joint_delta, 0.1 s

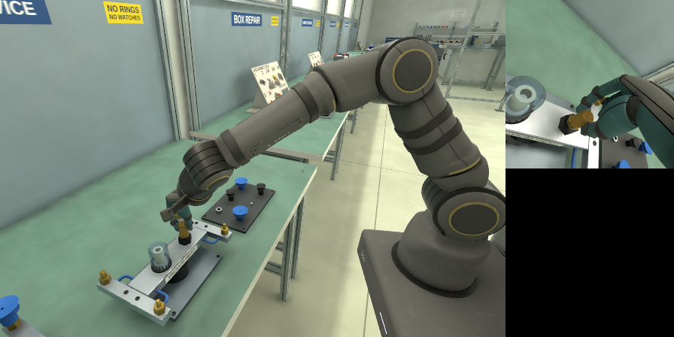R joints 10 31 25 93 120 -48 -93, 580 10 924, 0 -2 -100, 77 -64 2, 0, tips 3 30 104, 23 47 105, 5 38 58. Torso joints 510. Base. Camera 374 424 1301, 12 -87 -48, -99 -13 0

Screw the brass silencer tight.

Rt510507499i497492497m500500499 B500500500
